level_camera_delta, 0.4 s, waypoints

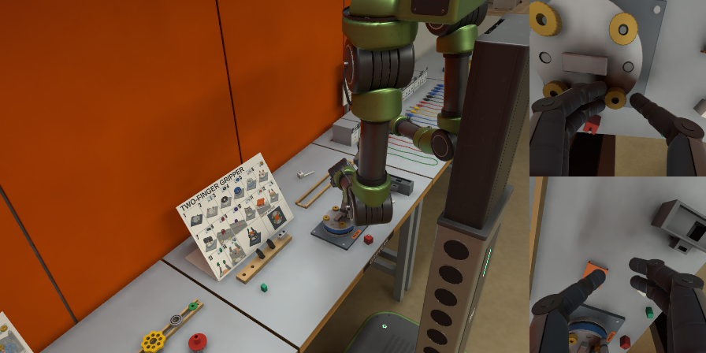R 332 962 1420, 0 100 0, 99 0 -16, 27, tips 0 -23 146, 12 21 146, -12 22 146. L 230 1009 1207, 1 100 -1, 62 0 78, 27, tips 0 23 145, 12 -21 146, -12 -21 147. Base. Camera 1883, -6 56 83, 99 10 0

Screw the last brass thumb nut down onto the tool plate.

R500500500500500500499t500501500i500500500m500500500 L499500500501500501491t500495500i500504500m500506499 B500500500
